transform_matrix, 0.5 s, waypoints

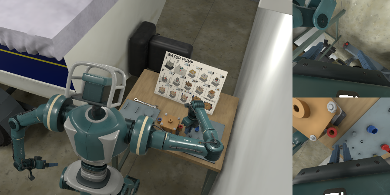R 345 -412 900, -9 8 -99, 76 -64 -12, 12. L 82 390 557, 61 -46 -64, 18 87 -46, 110. Base. Camera -761 -391 2283, 67 15 -72, 27 -96 6
right matrix: 0.642 0.761 -0.090 0.345 0.766 -0.638 0.078 -0.412 0.002 -0.119 -0.993 0.900; gripper: 0.012
left matrix: -0.772 0.176 0.611 0.082 -0.166 0.872 -0.460 0.390 -0.613 -0.457 -0.644 0.557; gripper: 0.110
base: 0.000 0.000 0.000

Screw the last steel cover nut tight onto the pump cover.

right matrix: -0.311 0.943 -0.115 0.337 0.950 0.309 -0.037 -0.387 0.001 -0.121 -0.993 0.940; gripper: 0.007
